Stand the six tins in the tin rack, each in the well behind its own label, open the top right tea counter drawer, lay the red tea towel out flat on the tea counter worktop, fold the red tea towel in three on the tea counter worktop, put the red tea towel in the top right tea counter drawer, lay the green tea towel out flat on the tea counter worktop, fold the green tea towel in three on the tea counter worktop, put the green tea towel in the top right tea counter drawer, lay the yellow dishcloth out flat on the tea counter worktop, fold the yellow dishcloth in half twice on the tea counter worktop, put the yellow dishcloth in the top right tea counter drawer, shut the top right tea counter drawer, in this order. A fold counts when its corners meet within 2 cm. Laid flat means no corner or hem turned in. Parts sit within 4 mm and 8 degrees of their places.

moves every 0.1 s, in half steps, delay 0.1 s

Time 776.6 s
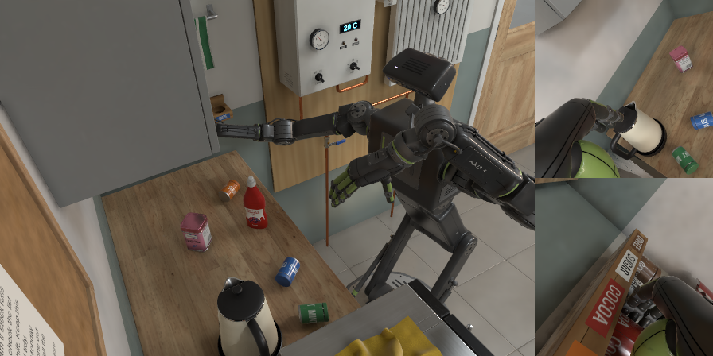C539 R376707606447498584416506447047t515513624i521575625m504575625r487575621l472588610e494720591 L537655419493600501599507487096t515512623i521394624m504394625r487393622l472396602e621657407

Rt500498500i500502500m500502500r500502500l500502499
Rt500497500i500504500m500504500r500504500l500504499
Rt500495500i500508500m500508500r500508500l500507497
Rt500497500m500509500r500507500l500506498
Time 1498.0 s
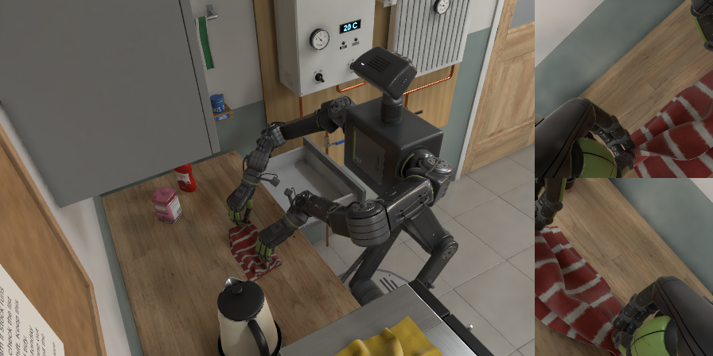C539 R455761514499600498429498430000t516544622i520559626m504557625r487551621l472553609e485732606 L475758473481598493592521534000t517455622i521442625m504443624r488447621l472445609e542683425

R524516515 L506506501
R524516515501502498500 L506506501500502500500
R516518512501502498500 L505506503
R506518506 L505504503500502500500
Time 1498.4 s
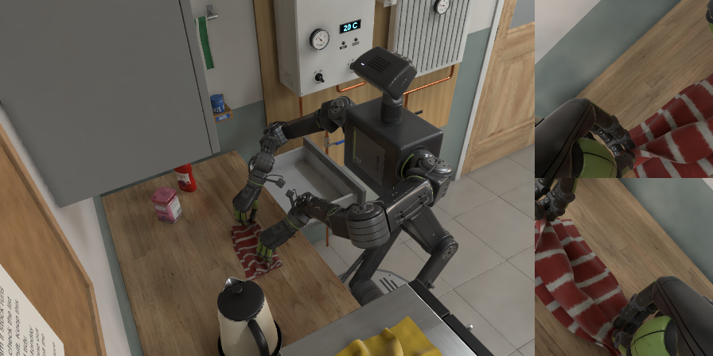C539 R459765517499600499428499431000t516544622i520559626m504557625r487551621l472553609e487733609 L476759474481598493592521533000t517455622i521442625m504443624r488447621l472445609e542684425

R495520497 L506506501500502500500
R486518492 L504506500
R489510491 L504502500502502501500
hold
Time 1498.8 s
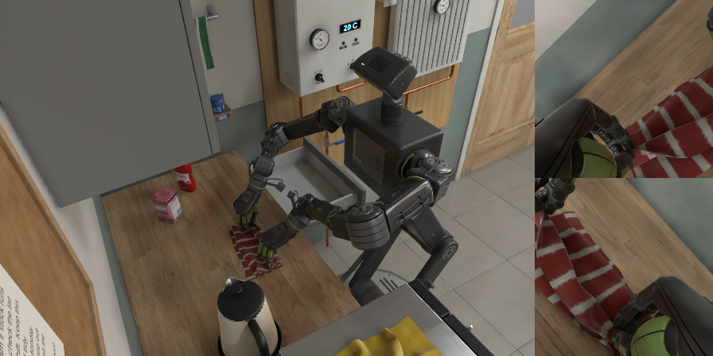C539 R458770516500600500428500431000t516544622i520559626m504557625r487551621l472553609e488735608 L476761474481598493593521532000t517455622i521442625m504443624r488447621l472445609e542685424

hold
hold
hold
hold
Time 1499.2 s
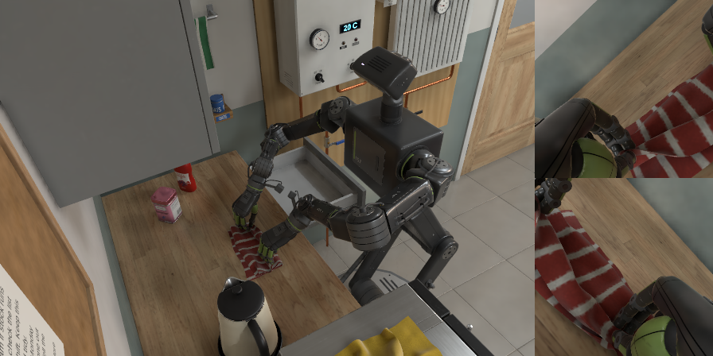C539 R457770516500600500428500431000t516544622i520559626m504557625r487551621l472553609e488735607 L476761474480598494593521531000t517455622i521442625m504443624r488447621l472445609e543685424

L501498498
L502498497
hold
L503498499
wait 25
L506504506500502496500
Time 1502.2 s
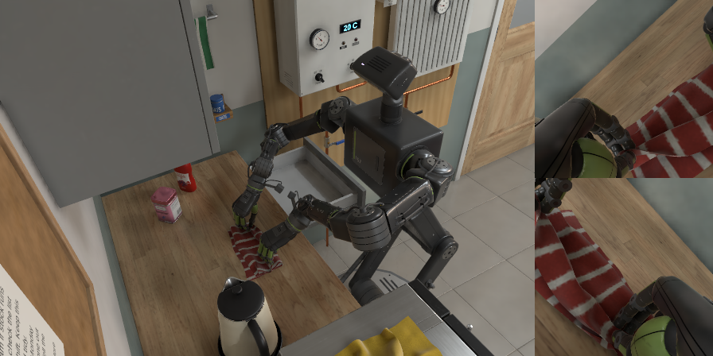C539 R457770516500600500428500431000t516544622i520559626m504557625r487551621l472553609e488735607 L476761474480598494593521531000t517455622i521442625m504443624r488447621l472445609e543685424

R503498499501498498500 L510510514501506491500
R502498501503496499500 L510512514502508489500
R502498501502496501500 L509512513504508490500e497492505
R503498499500496500500 L506512509505506489500e497492505
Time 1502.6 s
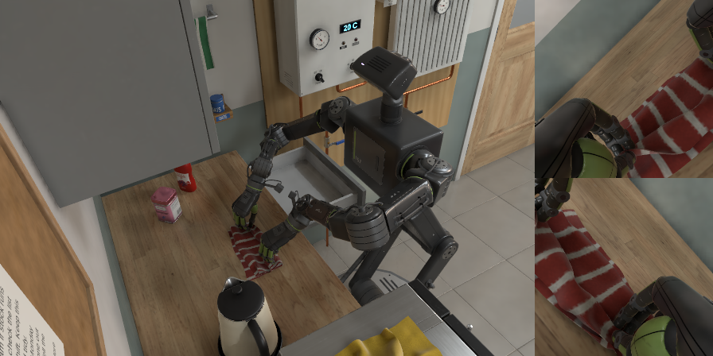C539 R457770516500600501429501429000t516544622i520559626m504557625r487551621l472553609e487734607 L478764477487599496595514527000t517455622i521442625m504443624r488447621l472445609e542685425

L502510504503506488500e498496503
R502498501501496498500 L500510500503504488500
L502510501503504488500
R503498499500496500500 L502510501503504488500
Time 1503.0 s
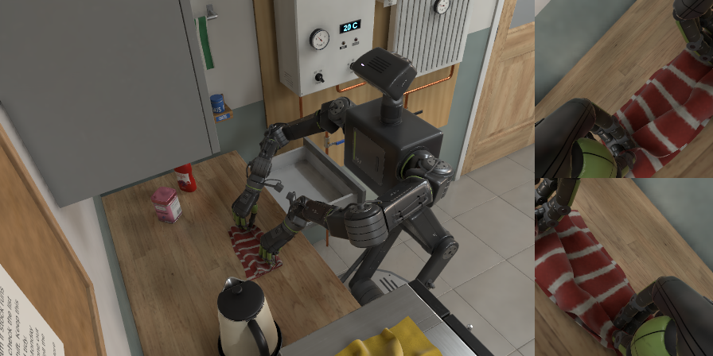C539 R457770516501600501431502428000t516544622i520559626m504557625r487551621l472553609e487734608 L478767478496600499597504523000t517455622i521442625m504443624r488447621l472445609e541684426

L500508500503504488500
L502504501504502490500t501487495i499511496m500503499r500498500l500498500
L506500501503500492500t499503500i499501498m500498500r500492500l500493500
L511498502t498515502i500493500m500492501r500491500l500489500
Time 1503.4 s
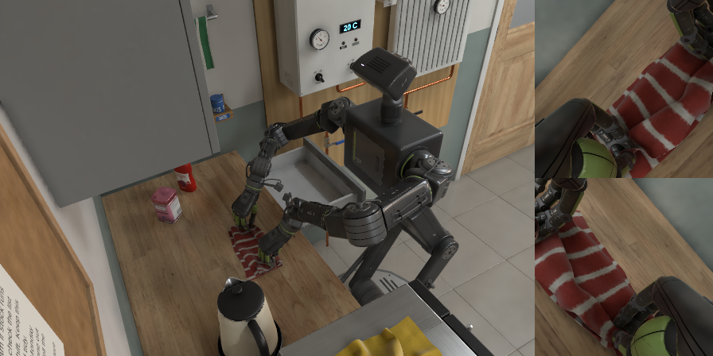C539 R457770516501600501432501427000t516544622i520559626m504557625r487551621l472553609e487734608 L479768478504600501598496522000t516456622i521442625m504442625r488444621l472443609e541684426

L515500502t498515503i500495500m500495501r500492500l500493500
L518500502t499520502i500486501m499486501r500489500l500490500
L516502501t500512501i500490500m499487500r500489500l501490500
L512502500m499488500
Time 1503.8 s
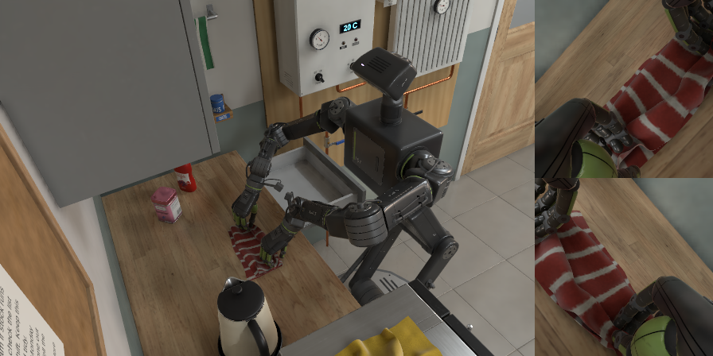C539 R458770516501600501432501427000t516544622i520559626m504557625r487551621l472553609e487734608 L481768478504600501598496522033t515477625i521430625m504428625r488431621l472430610e541684426

L506504499m500496500
L503504499
L503504499m500501500
L503502499m500502500
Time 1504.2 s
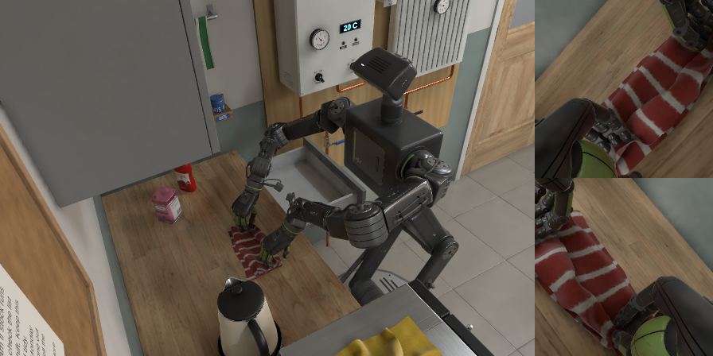C539 R458770516501600501432501427000t516544622i520559626m504557625r487551621l472553609e487734608 L482769478504600501598496522038t515479625i521428625m504424625r488427621l473426609e541685426

hold
Li500500501m501503501
hold
Lm500503500
hold
hold
L503502499m500502500
Li500498500
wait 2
Li500497500 B496500500
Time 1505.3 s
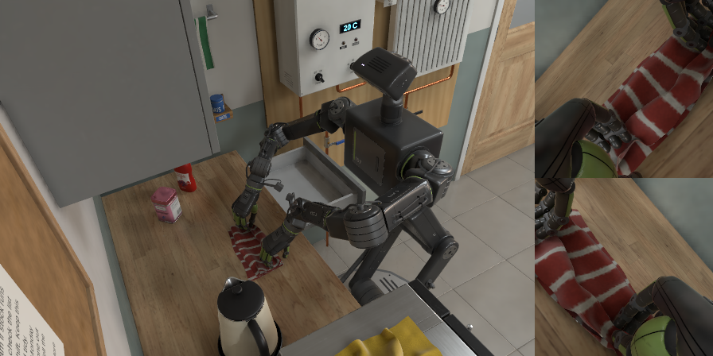C539 R458770516501600501432501427000t516544622i520559626m504557625r487551621l472553609e487734608 L482769478504600501598496522035t515479625i521429625m504428625r488427621l473426609e541685426

B485500500
R504496500502500501500 B469500500
L516502505 B455500500
Li501498500 B447500500
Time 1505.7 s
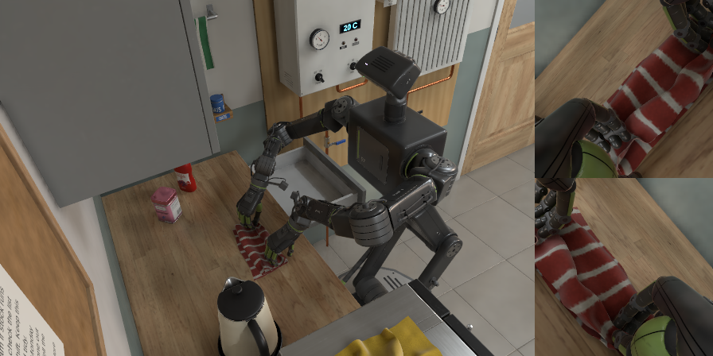C539 R467770521501600502432502427000t516544622i520559626m504557625r487551621l472553609e497734613 L491769483504600501597496522036t515479625i521428625m504428625r488427621l473426609e552684431

B445500500
B450500500
Li500501501 B461500499
R492504495 B476500499
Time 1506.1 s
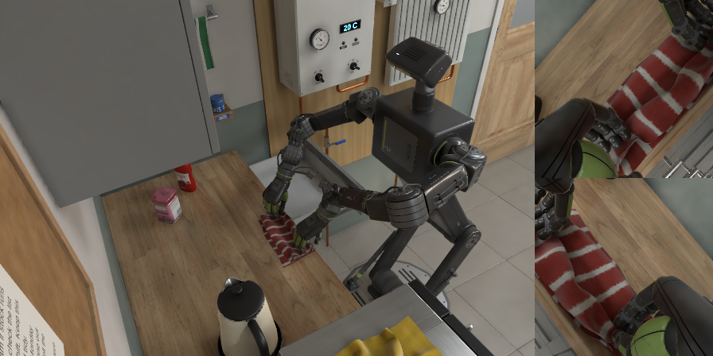C539 R488769531500600501432501427000t516544622i520559626m504557625r487551621l472553609e516734622 L513769493504600500598496522036t515479625i522426625m504429625r488427621l473426609e571685440

Li499502500
hold
Lm500499500
hold
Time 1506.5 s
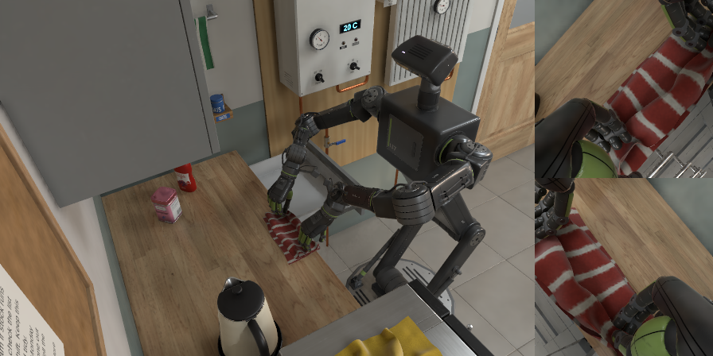C539 R488770531501600502432502427000t516544622i520559626m504557625r487551621l472553609e518734623 L512769494504600501598496521033t515479625i521431625m504431625r488427621l473426609e572685441

R508496503500500500500
R508496503 Li500496501m500496501
hold
hold
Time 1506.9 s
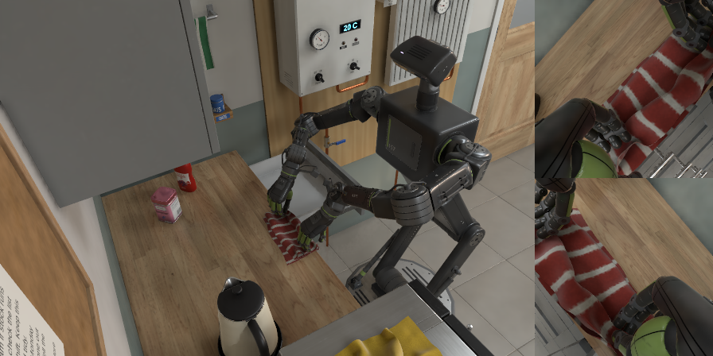C539 R489770532501600502432502427000t516544622i520559626m504557625r487551621l472553609e519734623 L513769494504600501598496522036t515479625i521428625m504428625r488427621l473426609e573685441

L501498498500500500500
hold
R504498500 L508500503499500502500i501498500
R508498503500502500500 L519500507499498506500
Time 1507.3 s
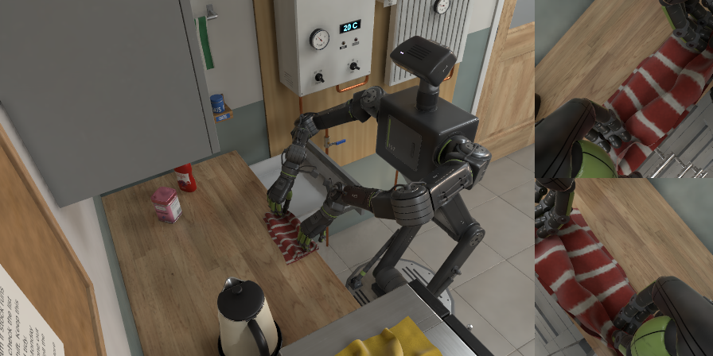C539 R489770532501600502432502427000t516544622i520559626m504557625r487551621l472553609e519734623 L513769494503600500598497522037t515479625i521427626m504427625r488427621l473426609e573685441

R510498504 L519502507498498511500
R510498504500502500500 L513504506497496517500i500501500
R510498504500502500500 L508504503494496520500m500501500
R510498504500504500500 L508506503496496521500
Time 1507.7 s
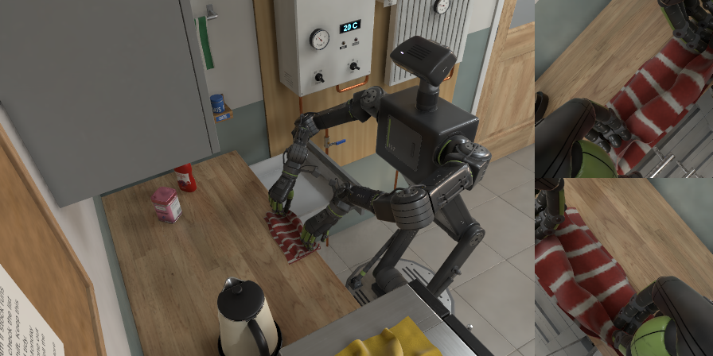C539 R491770532501600501431502428000t516544622i520559626m504557625r487551621l472553609e519734624 L515770495492600498597508524037t515479625i521427626m504427625r488427621l473426609e573688440

L506506501496496521500
R504498500 L506506501493496522500i500501500e492522505
L506506501493498522500
L505506503494498520500i499501500m499501500
